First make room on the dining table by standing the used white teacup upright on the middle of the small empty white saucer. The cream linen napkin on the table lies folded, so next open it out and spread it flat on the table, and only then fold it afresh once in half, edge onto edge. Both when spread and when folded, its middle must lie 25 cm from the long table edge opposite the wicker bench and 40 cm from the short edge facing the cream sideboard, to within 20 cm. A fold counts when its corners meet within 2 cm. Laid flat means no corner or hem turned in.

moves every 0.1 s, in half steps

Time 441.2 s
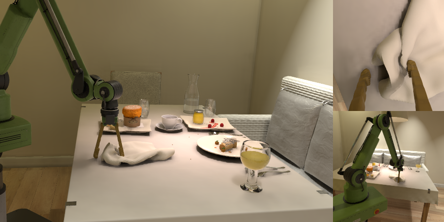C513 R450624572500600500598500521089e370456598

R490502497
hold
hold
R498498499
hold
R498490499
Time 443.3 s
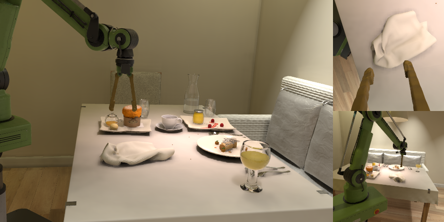C513 R464573570499600500598501521069e347444607

R553448492
R539462493
R524478496
hold
R501496498500500497503
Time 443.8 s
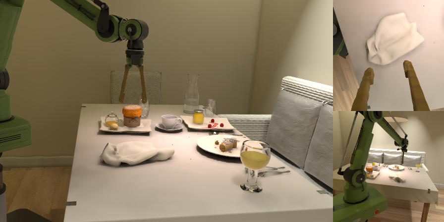C513 R472566569499600500598501521069e350445606

hold
R498498499500500500497
hold
hold
hold
hold
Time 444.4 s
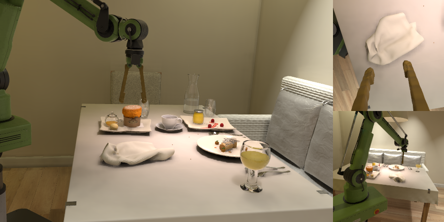C513 R472566569500600500598500521068e350445607

R494506511500492500500
R488516524500484500497
R481524539500476500500
R475530547500472500497
R473532553501468498500
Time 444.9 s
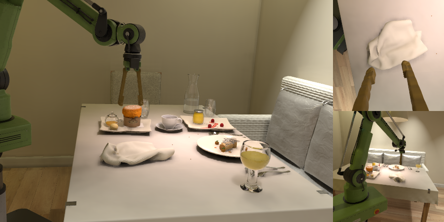C513 R469571577500600499593501536062e348444609

R476534555503468500500
R480536553502468501500
R482538555502468501496
R478532552502468501500
R474528554502468501500
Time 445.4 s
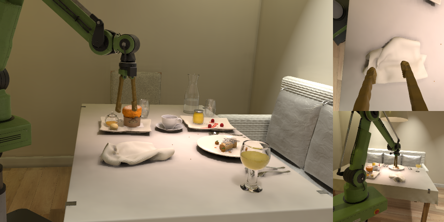C513 R463581592500600500579500561058e347443613

R473526555500468500500
R473526555500468500496
R476528555502468501500
R477528554502470501500
R482524545503476500500
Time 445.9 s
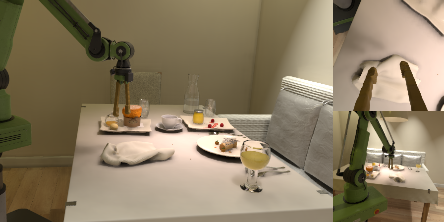C513 R457588607500600499558501581054e346442617

R489516530503484500500
R494508513502490501500
R497502503502496501503
R498498499500500500503
R500498497500500500503
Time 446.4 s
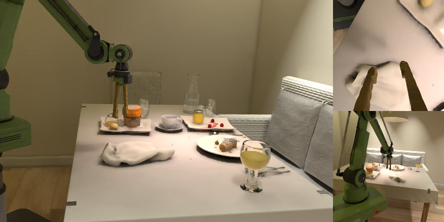C513 R455591611500600499551501586054e346442618

R500498497500500500503
R500498497501500498496
hold
hold
hold
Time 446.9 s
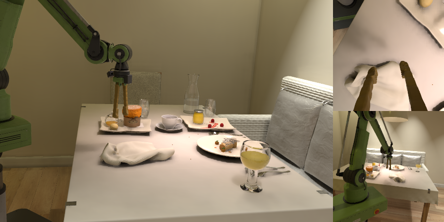C513 R455591611500600500551500586053e346442618

R508504491502492501500
R519508482502484501503
R530512478500476500500
R533514478500468500504
R533520475500464500500
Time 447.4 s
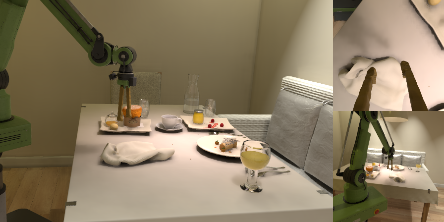C513 R461593608500600500536500593057e352445616

R530524473500466500500
R527524476498466499500
R526528480498466499504
R523530485500464500500
R518532487500464500500
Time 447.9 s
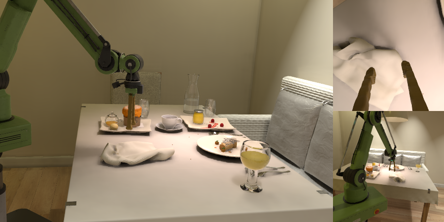C513 R468600602500600500505500600061e362449614

R514534489500464500500
R511534493500468500500
R508542493500478500500
R507548495500488500504
R504552495500494500500
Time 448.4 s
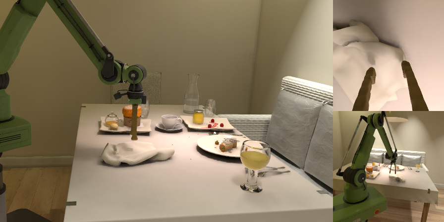C513 R471611601500600500481500598061e372455612

R502552494500496500500
R501542496
R500528497
hold
R500502497500500500497
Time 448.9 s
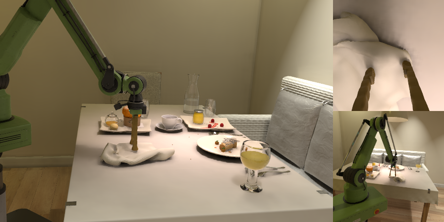C513 R472621600500600500480500598065e378460611

hold
hold
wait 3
R498500499
R500504500
R500506500
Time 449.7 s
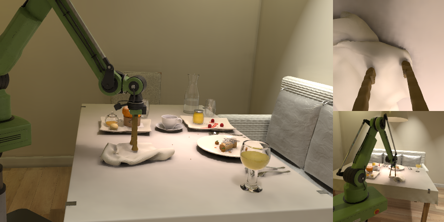C513 R472621600500600500480500598062e379460611

R498508499
R498508499
R498508499
R498506499
R500506497
